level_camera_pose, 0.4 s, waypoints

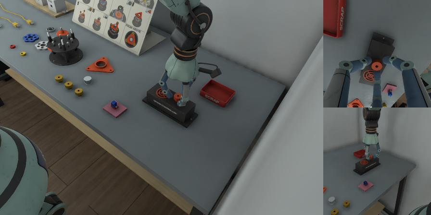R 83 492 516, 0 100 0, -74 0 -68, 32, tips 0 -24 147, 21 12 147, -21 12 146. Base. Camera 565, 5 73 69, 100 -7 0
R521623379500600500426500432032t500500500i500500500m500500500 B500500500

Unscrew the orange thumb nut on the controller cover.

R521623379500600500424500435022t500505500i495497500m504497500
